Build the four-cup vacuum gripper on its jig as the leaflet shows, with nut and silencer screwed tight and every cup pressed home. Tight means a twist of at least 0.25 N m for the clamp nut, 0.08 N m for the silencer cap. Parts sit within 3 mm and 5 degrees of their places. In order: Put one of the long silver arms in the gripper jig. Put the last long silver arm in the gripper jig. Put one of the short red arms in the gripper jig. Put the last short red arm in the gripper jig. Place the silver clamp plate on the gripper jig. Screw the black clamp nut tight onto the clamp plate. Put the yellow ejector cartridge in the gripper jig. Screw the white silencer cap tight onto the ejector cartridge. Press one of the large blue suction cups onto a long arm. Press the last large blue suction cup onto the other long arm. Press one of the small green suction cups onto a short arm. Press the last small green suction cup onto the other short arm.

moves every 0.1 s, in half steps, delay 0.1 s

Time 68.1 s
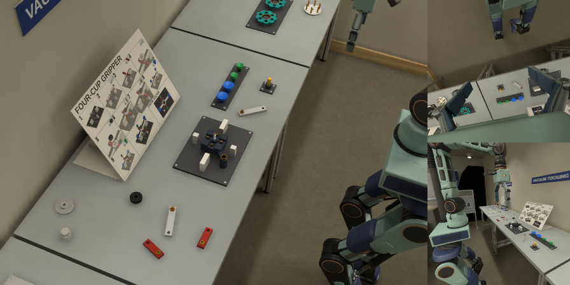C549 R617762585500600500461500408138e665675514

hold
B502502500
B506507500
B511514500
B517521501
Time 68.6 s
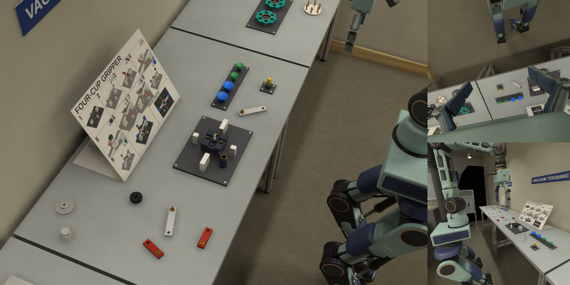C549 R613762583500600500461500408138e661675512

B521526501
B525530501
B527532501
B528534501
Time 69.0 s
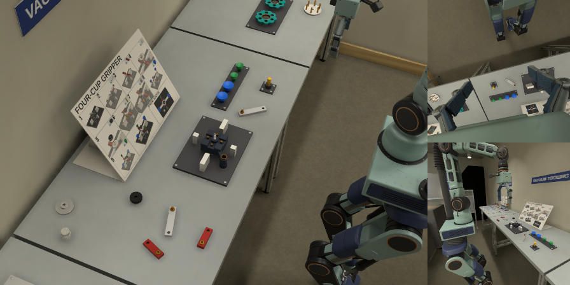C549 R599762576500600500461500408138e647675505

B527533501
B525531501
B522527500
B519523500
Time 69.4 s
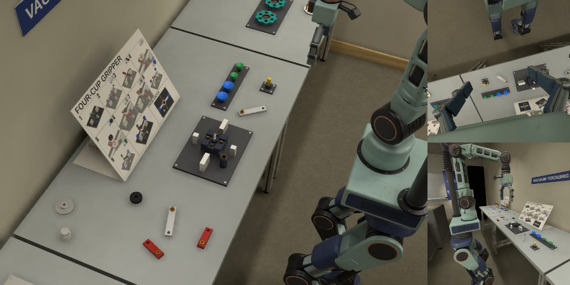C549 R583762567500600500461500408138e631675496

B514517500
B508510501
hold
hold
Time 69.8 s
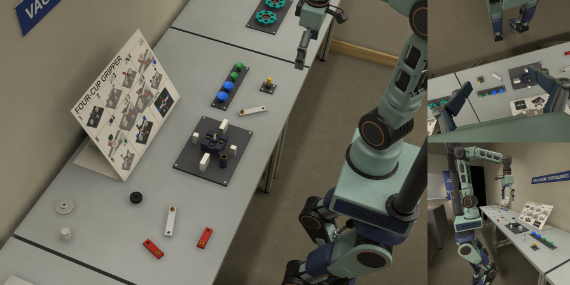C549 R577762564500600500461500408138e626675493

R495514507500496500460 B500500500
R486532512500490500460
R474554519500484500460
R467572529500480500460
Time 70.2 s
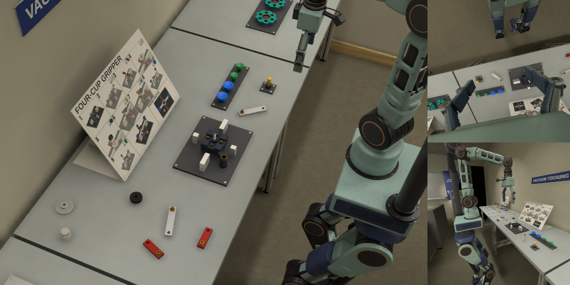C549 R575769567500600500468500405113e622675498

R462582532500476500460
R458588534501474502460
R458590534501472502460
R458590534501472502500
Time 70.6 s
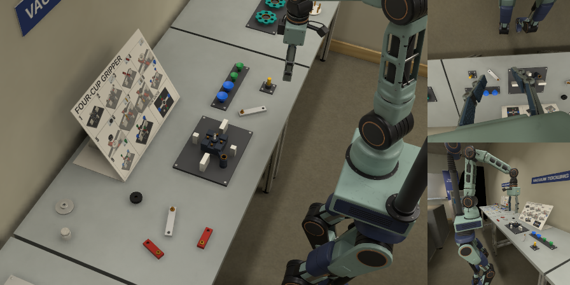C549 R565790575501600499489499401048e610677512

R456590535501474502500
R459590535501474502500
R460592534501474502500
R460590534501474502500
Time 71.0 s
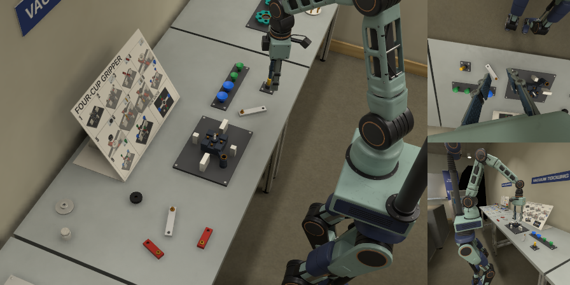C549 R556810583501600499509499400044e597684527

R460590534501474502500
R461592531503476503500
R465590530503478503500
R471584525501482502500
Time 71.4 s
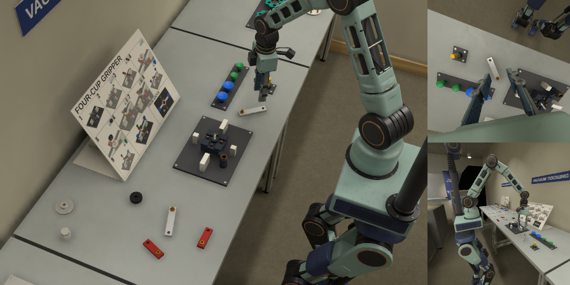C549 R549828589501600499525499403044e587695541

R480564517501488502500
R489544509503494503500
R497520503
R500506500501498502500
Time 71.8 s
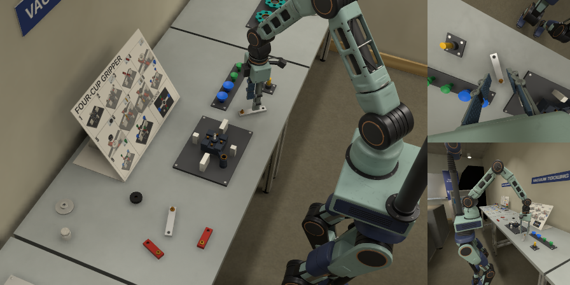C549 R546838591500600500530500405044e583702547

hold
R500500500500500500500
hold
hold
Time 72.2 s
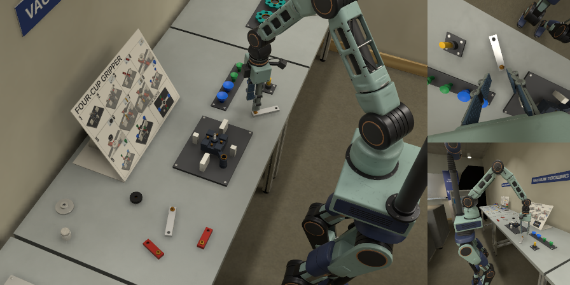C549 R546838591500600500531500405044e583702547

hold
R514494501
R531490502500498500500
R551486504500496500500
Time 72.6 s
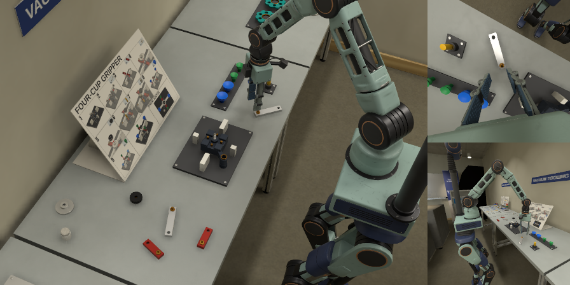C549 R551837591500600500532500405044e585701547

R562486505500496500500
R551500504
R531516502500498500500
R511516501
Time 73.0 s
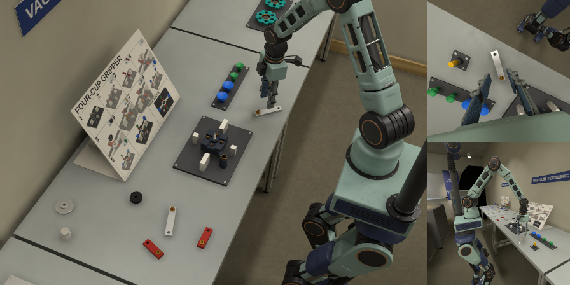C549 R560838592500600500534500406044e590698548

R503506500
R500500500
hold
R500502500
R500512500
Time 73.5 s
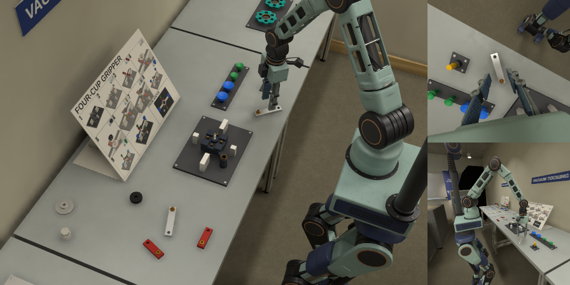C549 R560838592500600500534500406044e590699548

R500526500
R500536500
R502542499
R500538500500498500500
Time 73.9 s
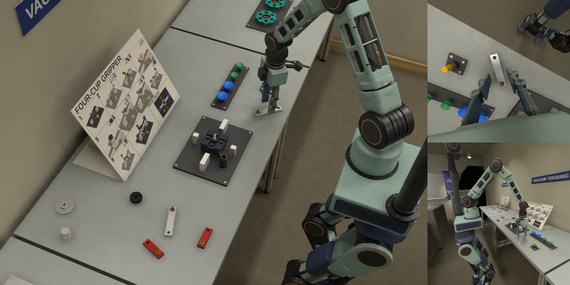C549 R560844592500600500534500406044e588703552

R500530500
R500514500
R502504499
hold
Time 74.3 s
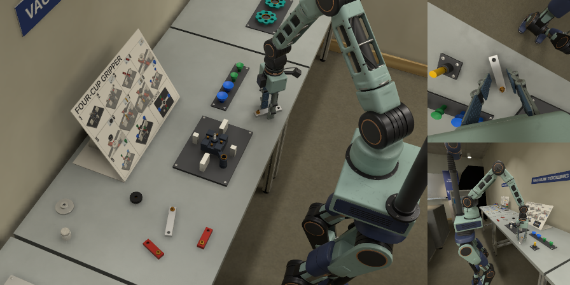C549 R560849592500600500534500406045e587705554

hold
R500500500500500500460
R500500500500500500460
R500500500500500500460
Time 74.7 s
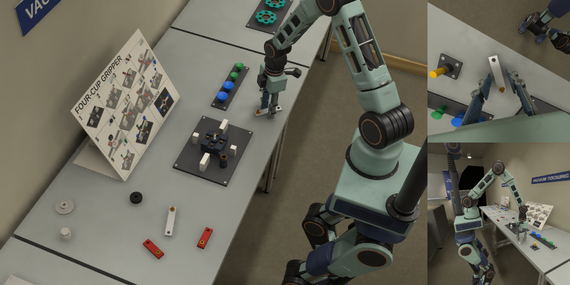C549 R561849592500600500534500406033e587705554

R500500500500500500467
hold
hold
R500498500
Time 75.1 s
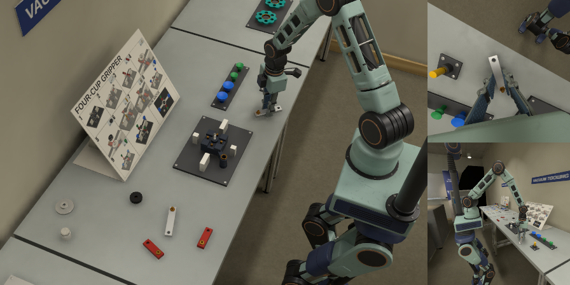C549 R561849592500600500534500406021e587705554

R499482498
R493462495500498500500
R478442477500492500500
R462432459500484500500
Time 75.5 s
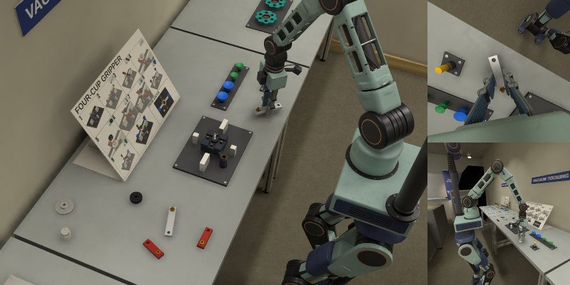C549 R558842590499600500537500407021e588700549

R449436441499478498500
R439444429499472498500
R434454422499470498500
R431460422500470500500
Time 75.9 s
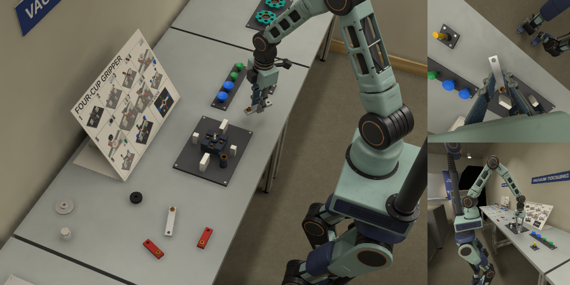C549 R546829575500600500554500416021e587693537

R431464422498470501500
R430464421498470501500
R430464421498468501500
R430464421500468500500
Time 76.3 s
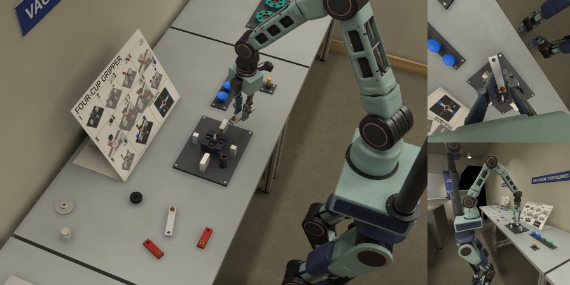C549 R530821558500600500572500431021e585690529

R430468421500470500500
R428474419500470500500
R431492419498468501500
R434514422498470501500
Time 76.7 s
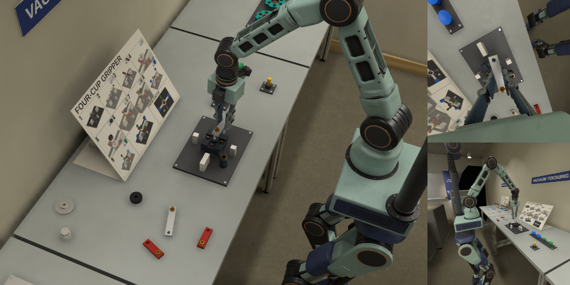C549 R515816541500600501587500450021e579690523

R448548439498478501500
R465572459498484501500
R480568480498492501500
R494550492
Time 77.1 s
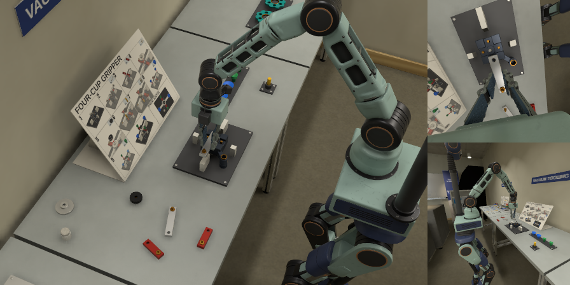C549 R506829531501600500592499462021e568698523

R502526499
hold
hold
hold
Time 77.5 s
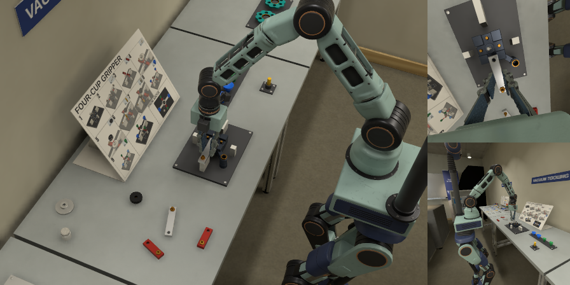C549 R506832531500600500592500461021e567700524

R497506505
R497510508
R497514505
R498514501
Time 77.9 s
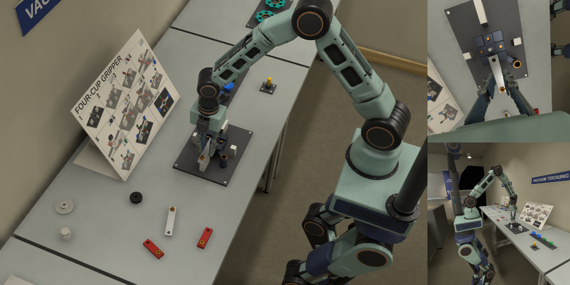C549 R506834532500600500592500461021e565701525

R500516500
R500516500
R500512500
hold
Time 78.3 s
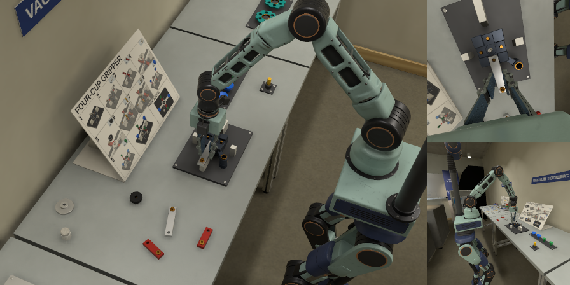C549 R506837532500600500592500461021e564702525

hold
R500504500500500500523
R500502500
hold
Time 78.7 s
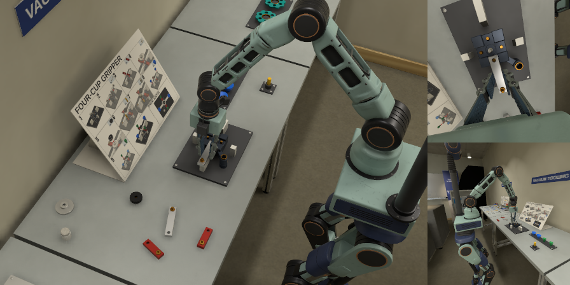C549 R506837532500600500592500461035e564703525

hold
hold
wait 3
R499490498
R499476498
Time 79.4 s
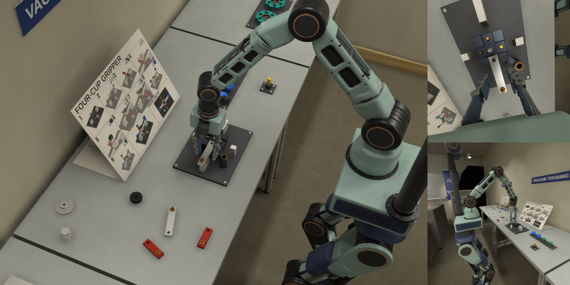C549 R506837532500600500592500461044e564702525

R495456488500498500500
R487438472500494500500
R474440448500492500500
R465460425500488500500
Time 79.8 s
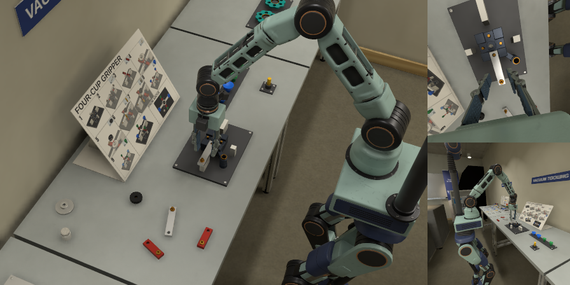C549 R503826528500600500593500464044e568697521

R459486409500486497500
R455504404500486500500
R458516404500486500500
R459520406500484500500
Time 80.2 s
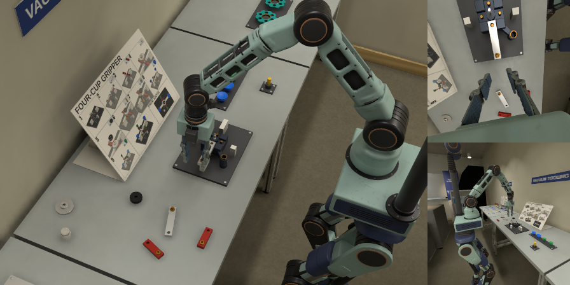C549 R494824508500600500596500474044e561701512

R458524407500484500500
R456528406498486501500
R460532410498488501500
R465538419498488501500
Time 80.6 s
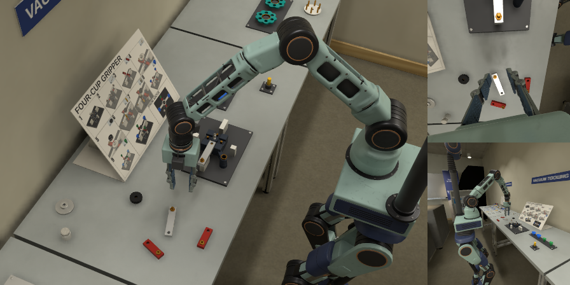C549 R485829487501600500599499484044e552709504

R471542438500490503500
R483540465500494503500
R493526485
R499512496
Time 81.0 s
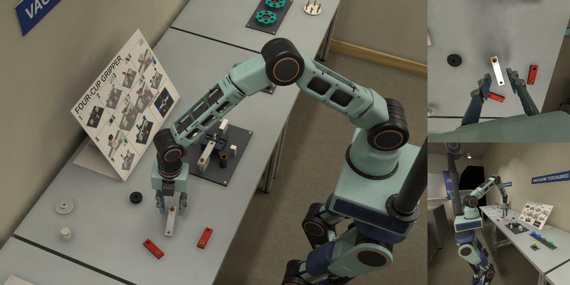C549 R480838476501600500600499491044e546717499

R500502500
R501500502500500500500
hold
hold
R498512501
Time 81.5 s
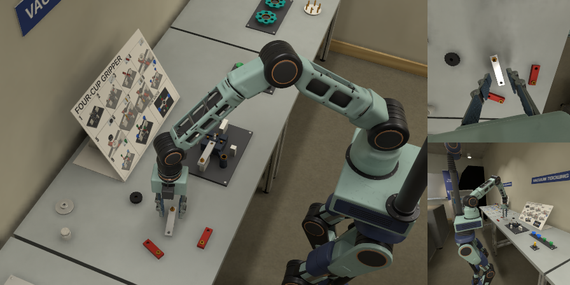C549 R480838476500600500600500491044e546717499

R496524501
R496536501
R496540501
R500536500
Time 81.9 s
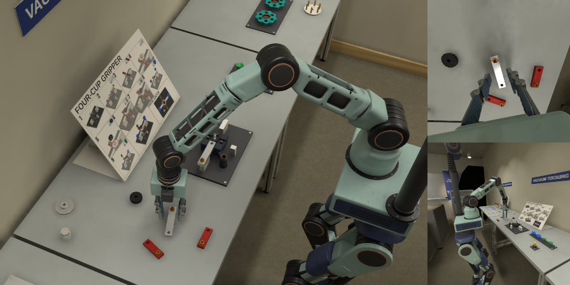C549 R479844476500600500600500491044e544721498

R500526500
R502514499
hold
R500500500
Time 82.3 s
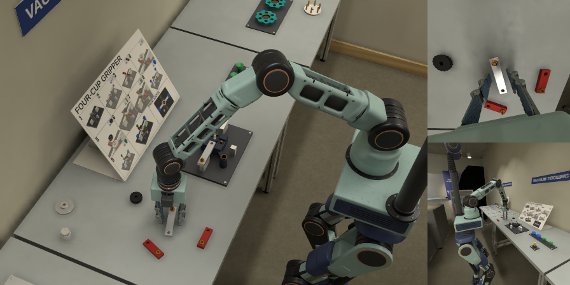C549 R479849476500600500600500491044e542723498

hold
R500500500500500500460
R500500500500500500460
R500500500500500500460
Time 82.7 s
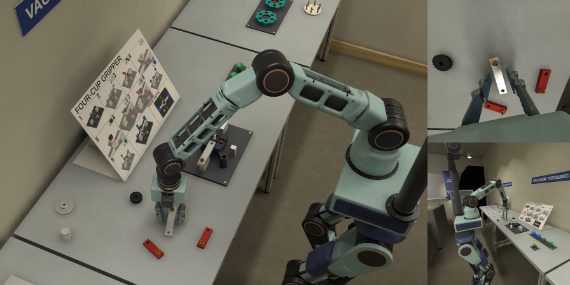C549 R479849476500600500600500491026e542723498

R500500500500500500467
hold
hold
R500498500
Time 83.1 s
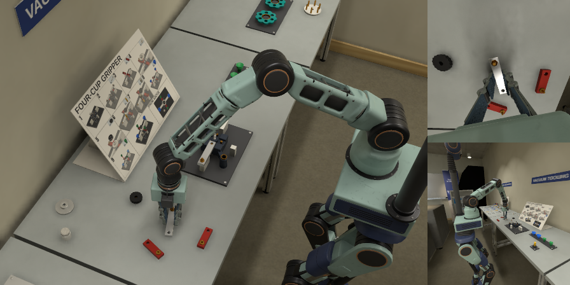C549 R479849476500600500600500491021e542723498

R500484500
R502466506
R510448523500502500500
R519438544500504500500
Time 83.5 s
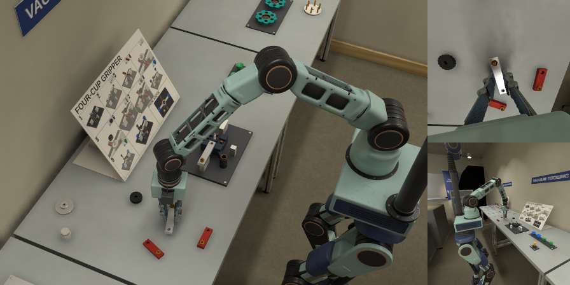C549 R480841480499600500599501490021e545719499

R529440565499506498500
R535448578499508498500
R537458587500510497500
R538464588502508499500
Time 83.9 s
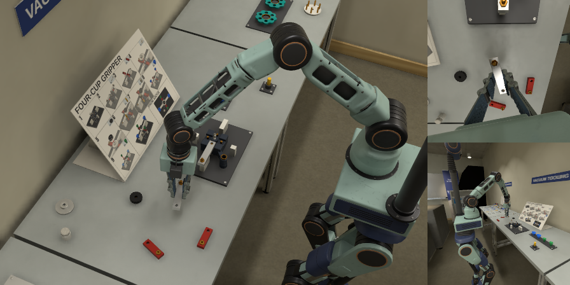C549 R487831494500600500599500484021e554707509

R538470588502508499500
R540472590502508499500
R541472591500508497500
R540470590499510498500
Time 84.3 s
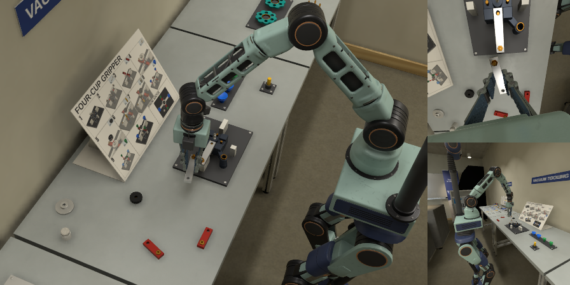C549 R496825514500600500598500478021e564700517

R540470590500510500500
R540472590502508499500
R540472590502508499500
R538472591500508500500e535482520
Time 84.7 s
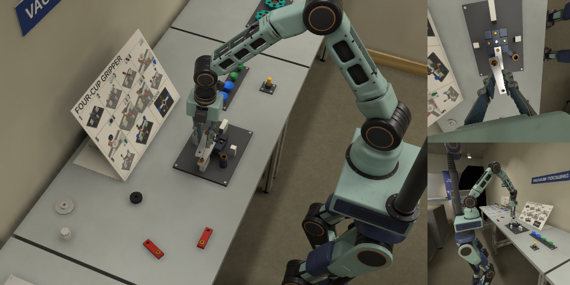C549 R505818534500600500596500472021e573695524

R540476592500508500500e533486520
R541486591502510499500
R538508588502510499500
R536532582500508500500
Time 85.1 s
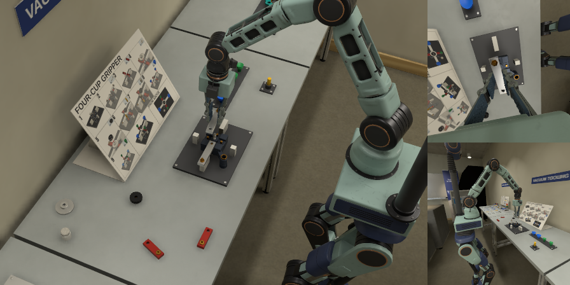C549 R515817555500600500593500464021e579693530

R528558560500506500500
R517572538
R507562518
R504544507
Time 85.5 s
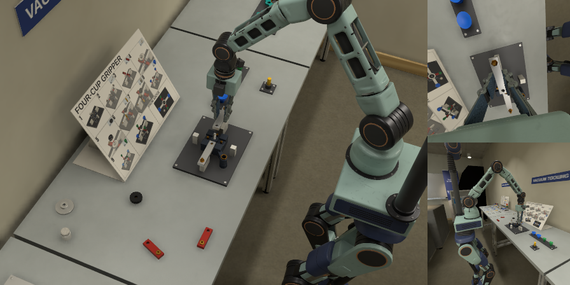C549 R518829563500600499593500463021e576699537

R501522502
hold
hold
hold
R503504497500504500500
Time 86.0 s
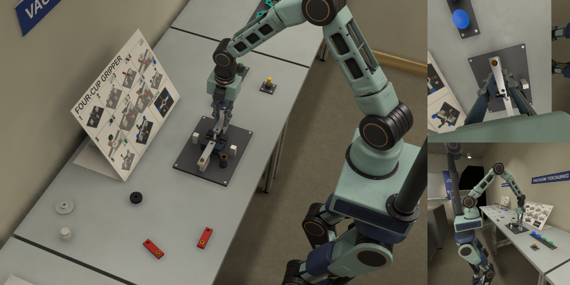C549 R518832563500600500593500463021e575701538

R506510495
R505512496500502500500
R500514500500502500500
R498516501
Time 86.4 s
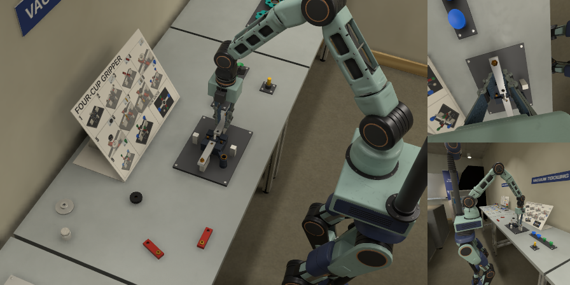C549 R519835562500600500592500460021e574701538

R500516500
hold
hold
hold
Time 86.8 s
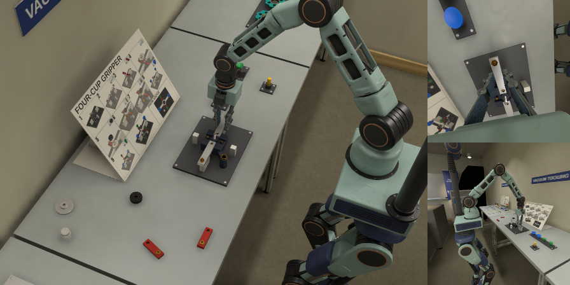C549 R519837563500600500592500460021e573702539

R500500500500500500523
hold
hold
hold
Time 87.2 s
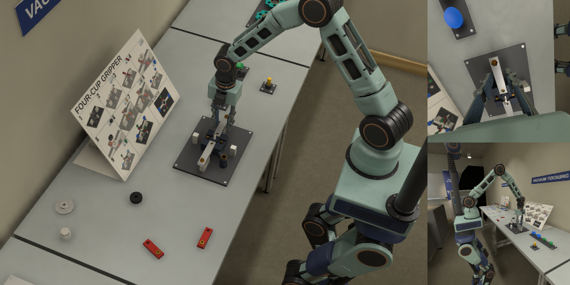C549 R519837562500600500592500460044e573702539

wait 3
R500498500
R500490500
R500474497
R498454486
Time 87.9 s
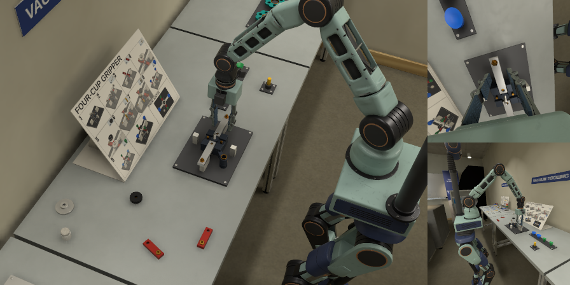C549 R519835562500600500592500460044e574701538

R496434464
R492436438
R487454411
R485480397
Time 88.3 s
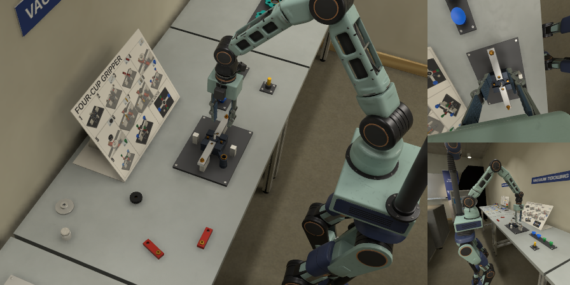C549 R518822553499600500592501460044e579693529

R485498390
R487510390
R486512391
R485512390
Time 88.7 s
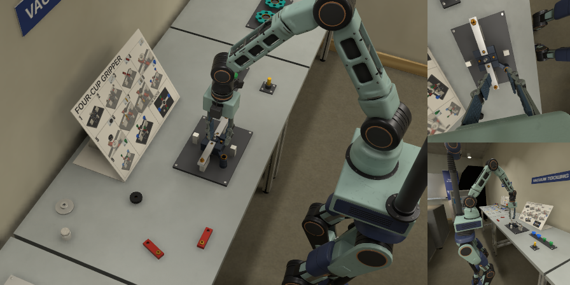C549 R514822529500600501592500460044e576691518

R486514388
R486514388
R485512390
R485512390
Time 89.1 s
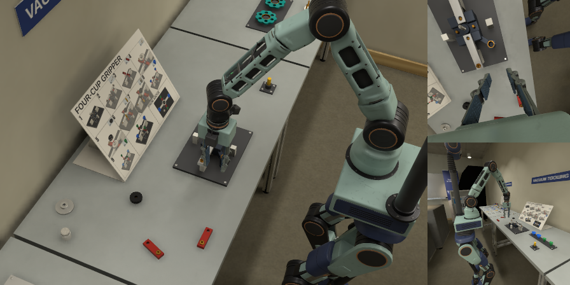C549 R510825502500600501592500460044e570692508

R485514390
R485516390
R486516391
R487524395
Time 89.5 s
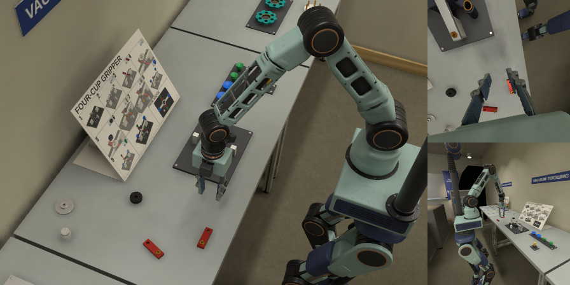C549 R507828480500600501592500460044e564696497

R486532401
R489536425
R494538456
R497528481
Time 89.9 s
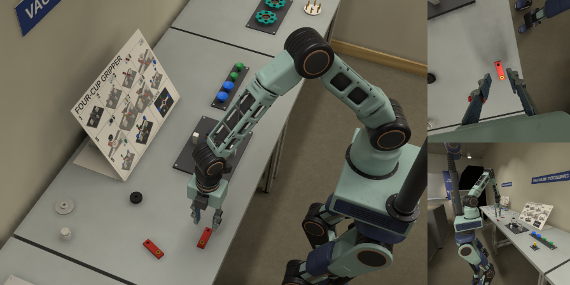C549 R505836461500600501592500460044e558703488

R499512493
hold
R501500502
hold
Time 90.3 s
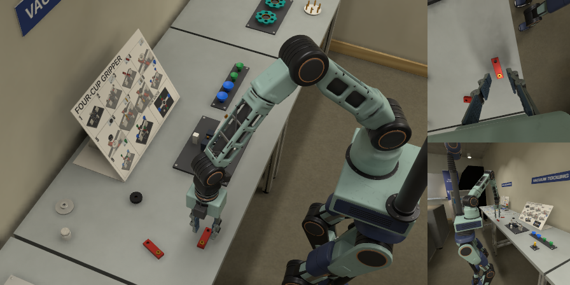C549 R504838460500600500592500460044e557704487

hold
R497512500
R497526500
R498538501
